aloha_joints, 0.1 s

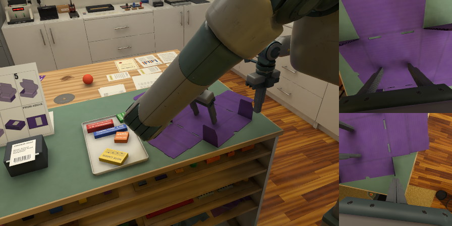R joints 40 40 -79 123 -135 90 -95, 402 -166 63, 0 0 -100, -10 -99 0, 0. L joints 34 23 -65 95 -133 70 -19, 536 1 18, 8 -37 -93, 98 21 0, 88. Torso joints 933. Base. Camera -184 626 662, 71 -44 -55, -54 -84 -3
[0.600, 0.395, -1.129, 1.663, -2.330, 1.222, -0.336, 0.69, 0.690, 0.705, -1.386, 2.155, -2.361, 1.578, -1.656, 0.00, 0.933, 0.000, 0.000, 0.000]

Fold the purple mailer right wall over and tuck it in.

[0.590, 0.388, -1.137, 1.630, -2.336, 1.201, -0.351, 0.69, 0.739, 0.685, -1.361, 2.125, -2.301, 1.597, -1.678, 0.04, 0.932, 0.000, 0.000, 0.000]
